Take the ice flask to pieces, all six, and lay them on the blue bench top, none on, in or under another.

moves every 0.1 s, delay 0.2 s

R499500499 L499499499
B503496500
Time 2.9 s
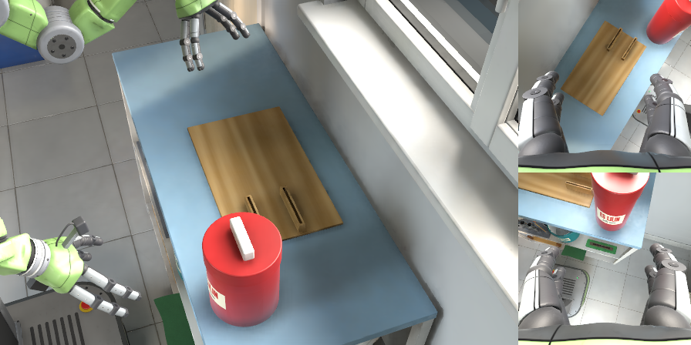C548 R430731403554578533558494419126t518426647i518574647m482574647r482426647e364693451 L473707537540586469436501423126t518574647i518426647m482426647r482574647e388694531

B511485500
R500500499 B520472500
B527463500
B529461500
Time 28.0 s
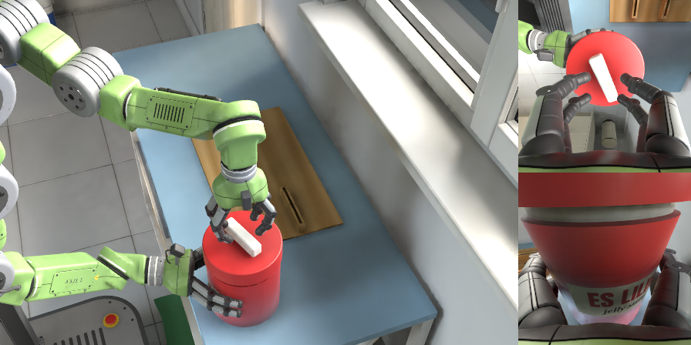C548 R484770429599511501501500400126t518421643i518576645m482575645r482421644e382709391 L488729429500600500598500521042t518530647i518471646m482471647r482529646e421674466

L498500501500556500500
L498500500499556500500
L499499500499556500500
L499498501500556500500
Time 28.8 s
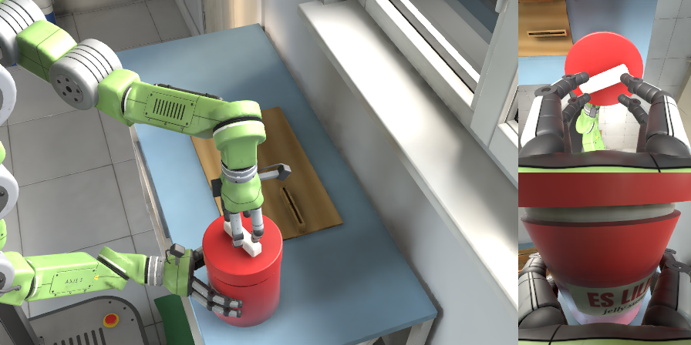C548 R484770429599511501501500400126t518421643i518576645m482575645r482421644e382709391 L488729429500600500517500401044t518530647i518470646m482470647r482530646e421669466

L499500500499553500500
L499510501500541500500
L498518500500528500500
L498515501500514500500
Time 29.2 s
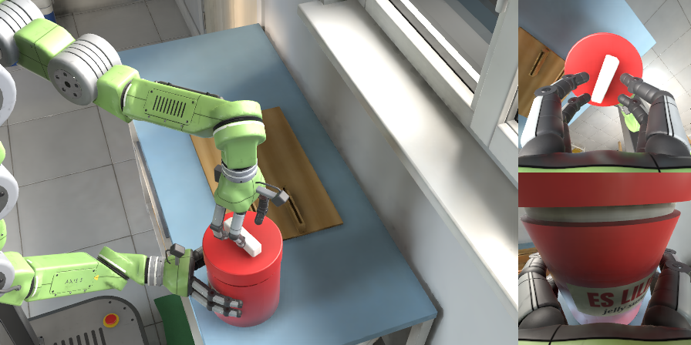C548 R484770429599511501501500400126t518421643i518576645m482575645r482421644e382709391 L488729429500600500442500418044t518530647i518470646m482470647r482530646e421667467

hold
hold
hold
hold
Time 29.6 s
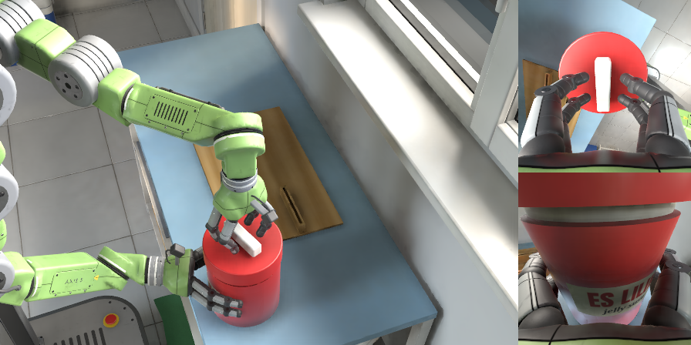C548 R484770429599511501501500400126t518421643i518576645m482575645r482421644e382709391 L488734429499600500423500436044t518530647i518470646m482470647r482530646e421668466

L499502501t500497500i500503500m500503500r500497500
L499505500t500491500i500508500m500509500r500492500
L499504500500498500500t500487500i500512500m500512500r500488500
L499502501500494500500t500487500i500512500m500512500r500488500
L499500501500481499500i500512500m500512500r500488500
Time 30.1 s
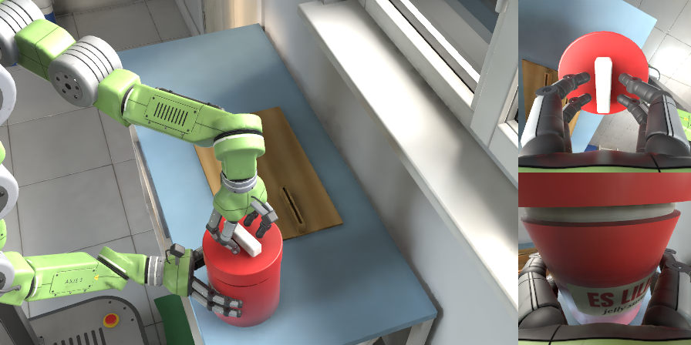C548 R484770429599511501501500400126t518421643i518576645m482575645r482421644e382709391 L488736429500600500423500436038t518526647i518473646m482473647r482527646e421668466

L498499501500467499500t500497500i500505500m500501500r500495500
L498499501500455500500i500502500m500503499r500499500
L498500500500449500500t500488495i500514494m500517493r500488495
L498500500500446500500t500480490i500526487m500530486r500476488
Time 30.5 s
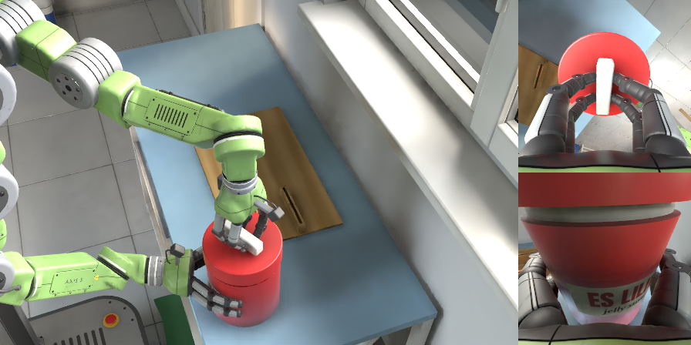C548 R484770429599511501501500400126t518421643i518576645m482575645r482421644e382708391 L488736429500600500442500418019t518517648i518482648m482481648r482516647e420669466

L498499500500445500500t500475487i500533482m500535481r500470483
L498499500500446500500t500475487i500534481m500535481r500470483
L498498500500446500500t500475487i500535480m500536480r500468482
L497498500500446500500m500537480
